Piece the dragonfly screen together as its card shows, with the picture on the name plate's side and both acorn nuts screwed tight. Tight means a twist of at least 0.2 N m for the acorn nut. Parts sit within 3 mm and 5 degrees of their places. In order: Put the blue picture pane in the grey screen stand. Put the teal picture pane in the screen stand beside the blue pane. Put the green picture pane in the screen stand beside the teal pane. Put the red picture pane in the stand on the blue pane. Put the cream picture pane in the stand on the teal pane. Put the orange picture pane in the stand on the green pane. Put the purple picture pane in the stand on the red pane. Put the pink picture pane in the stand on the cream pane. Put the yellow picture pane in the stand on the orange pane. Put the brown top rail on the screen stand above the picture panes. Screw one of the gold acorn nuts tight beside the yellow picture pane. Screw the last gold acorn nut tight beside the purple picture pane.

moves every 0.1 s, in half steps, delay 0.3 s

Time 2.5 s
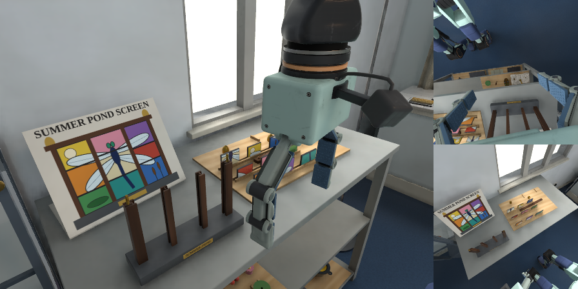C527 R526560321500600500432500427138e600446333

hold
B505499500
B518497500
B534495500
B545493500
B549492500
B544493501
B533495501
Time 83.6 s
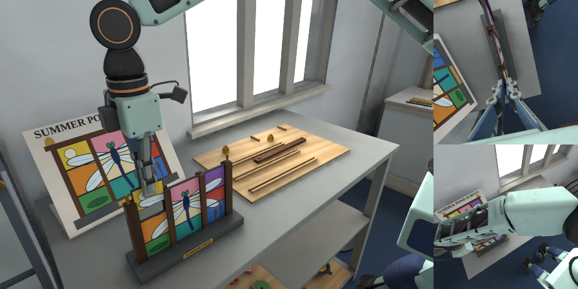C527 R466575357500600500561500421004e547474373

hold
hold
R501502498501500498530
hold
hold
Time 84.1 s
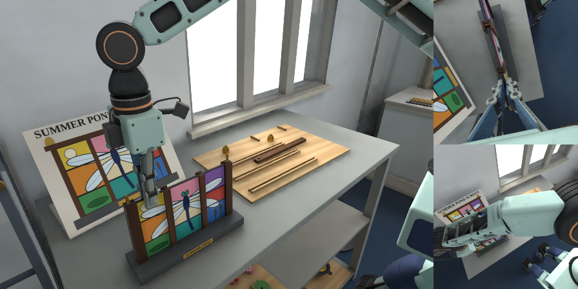C527 R466580357499600500561501421004e545477374

hold
hold
R499500502
R499488502
R500466500
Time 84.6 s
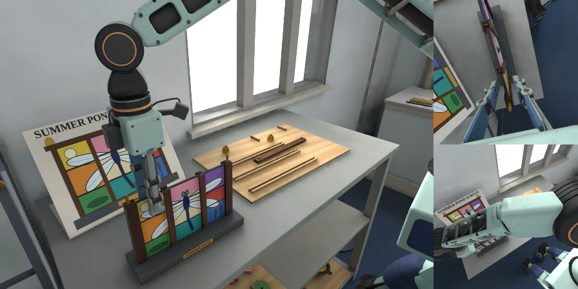C527 R466580356500600501561501421036e545477373

R507440508
R517422521
R537430547
R562466573498500499500
R576494592e568462545
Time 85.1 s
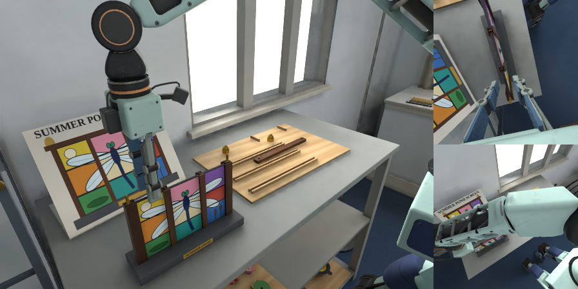C527 R467571358500600501561501421036e547474373

R581500598
R581500595
R579500594498502499500
R581504595
R579508594
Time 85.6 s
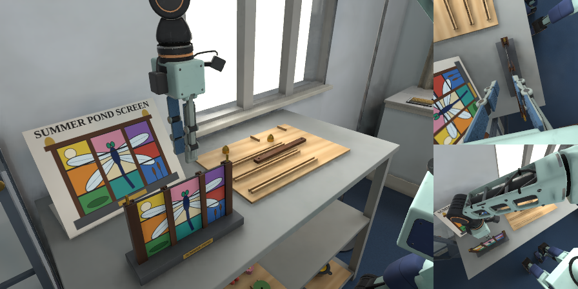C527 R484564379500600500561501421036e564463381

R579514594
R576522592
R577530593
R576534592
R575538589e536510535
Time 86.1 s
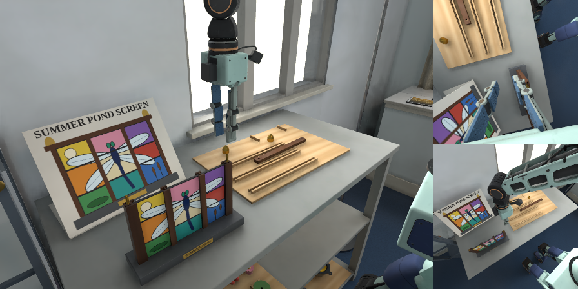C527 R506567405500600500561500421036e580457387

R575544589e535514540
R574544588502502501500e532516540
R575544589
R574544588
R575546589
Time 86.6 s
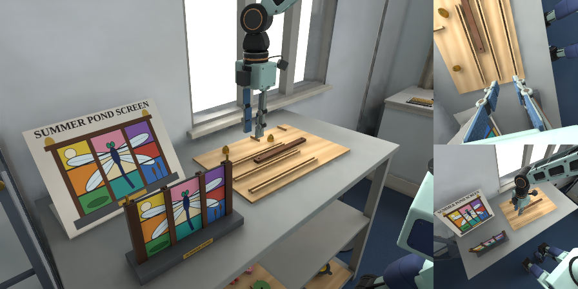C527 R526577430500600499561500421036e590458396

R575544589
R574544590
R572544586
R575544589
R571542585
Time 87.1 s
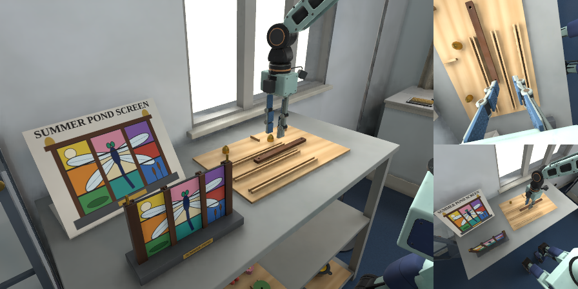C527 R547589454499600500560500420036e599465408

R569542584
R560536572501502498500
R542524550
R524514528503500500500
R510506510
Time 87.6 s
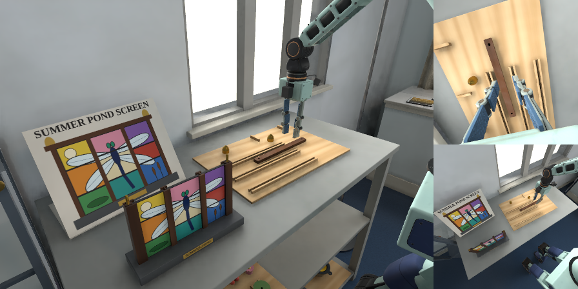C527 R566601478500600499560500420036e608478421

hold
hold
hold
hold
R498516509500498500500
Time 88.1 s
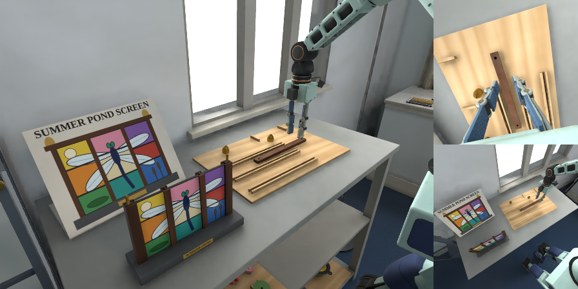C527 R571604483500600500560500420036e610483424

R496534515
R497546513500498500500
R498542509
R499538504500498500500
R499532502500498500464
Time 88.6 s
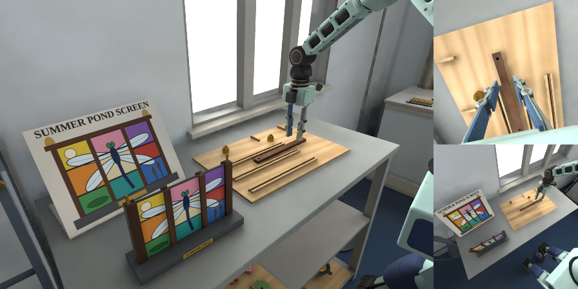C527 R570609485500600500560500420036e609486426

R500518500
hold
hold
hold
hold
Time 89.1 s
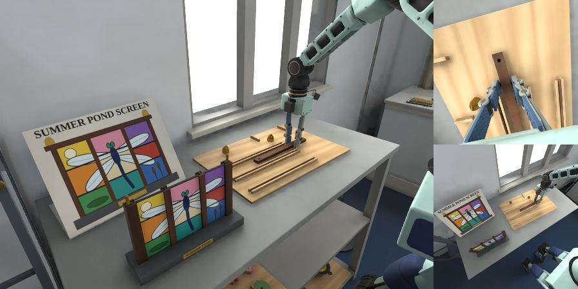C527 R570616486500600500561500421023e608492429

R500496500
R500478500
R498452499e511474486
R490424487e511452473
R479410468e504436462
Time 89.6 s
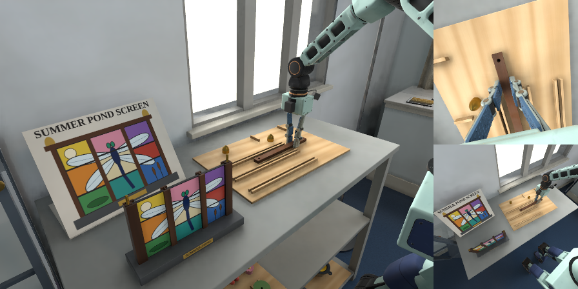C527 R570616486500600500561500421021e608492429

R464416442e493430454
R448430420e485432448
R443442410e480438447
R441442409e479444446
R441442409e479448446
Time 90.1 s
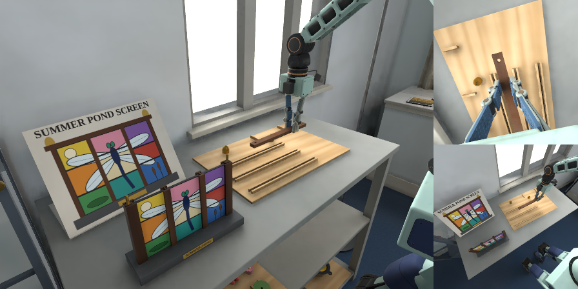C527 R564596476500600501561501421021e609478421

R441444409e482452445
R438442407
R440444408
R440444408
R439448405
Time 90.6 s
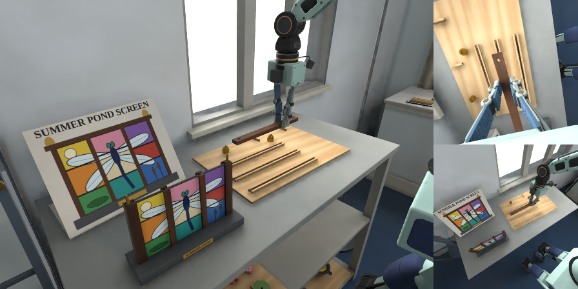C527 R549580452500600501562501421021e603462405

R438458404
R436468403
R433480397
R436492397
R437500398
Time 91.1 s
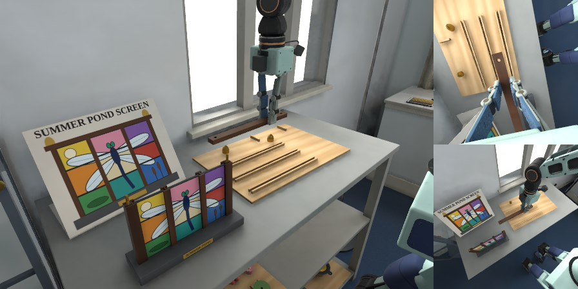C527 R532567425500600501562500421021e598452389

R434502396
R433504397e461508492
R435504401e458512495
R436504400e455512490
R439502405e453514489
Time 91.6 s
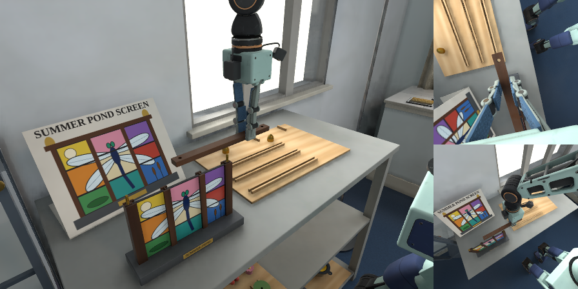C527 R514565397501600501562500421021e589451381

R455502430
R471502455
R486500479
R495500494
R500500500
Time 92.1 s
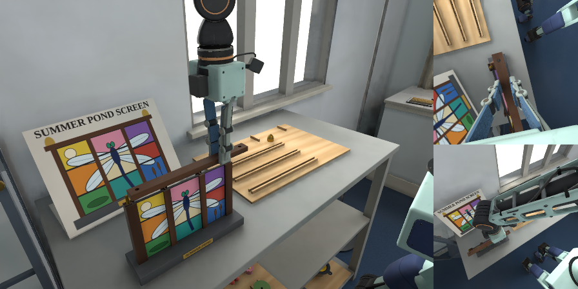C527 R500566374501600500562500421021e577454379

hold
R498500503
R488502516
R478506528
R478510528
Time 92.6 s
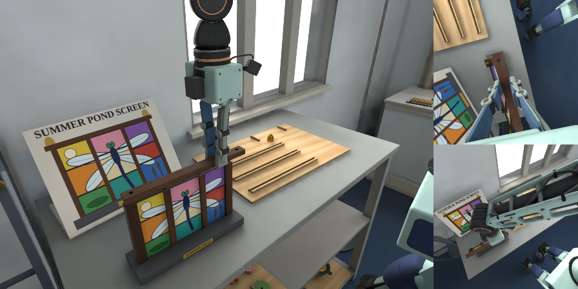C527 R499566372500600500562500421021e576455378

R483510522
R490506513502500501500
hold
R500500500
hold
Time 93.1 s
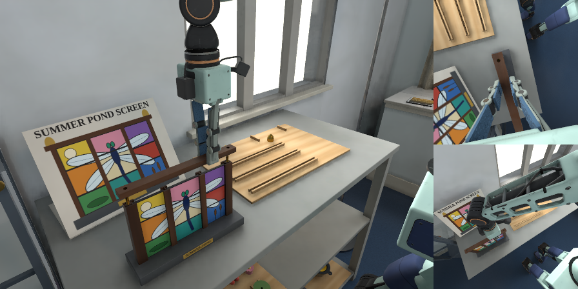C527 R494568378500600500562500421021e572458382

hold
R500504500
R500510500
R500512500
R500510500
R500510500
